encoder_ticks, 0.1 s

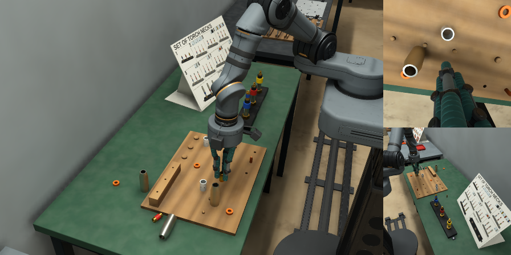R joints 5 -65 46 110 -7 26 -3, 398 297 86, 1 1 -100, 83 -56 0, 15. Torso joints 873. Base. Camera 165 1161 892, 29 -76 -58, -93 -36 0
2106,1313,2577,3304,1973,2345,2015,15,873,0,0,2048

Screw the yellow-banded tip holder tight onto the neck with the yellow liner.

2182,1291,2492,3400,1984,2338,1891,0,873,0,0,2048
